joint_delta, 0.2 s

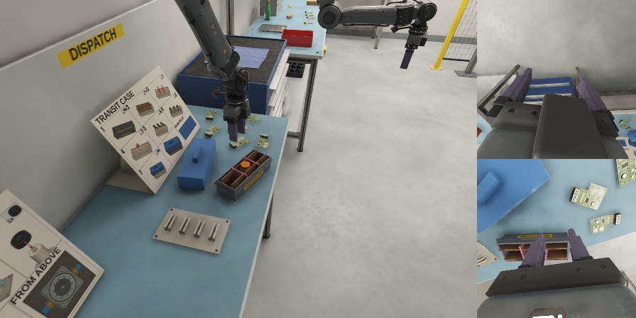R joints -31 79 -61 119 5 -38 80, 27 -378 118, 3 0 -100, -2 100 0, 46. L joints 7 3 13 93 9 -101 -21, 461 363 211, 0 0 -100, 0 -100 0, 94. Torso joints 732. Base. Camera 465 -1112 708, -39 66 -64, 86 51 -1

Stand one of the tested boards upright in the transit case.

R467457463509608471372500 B500500500
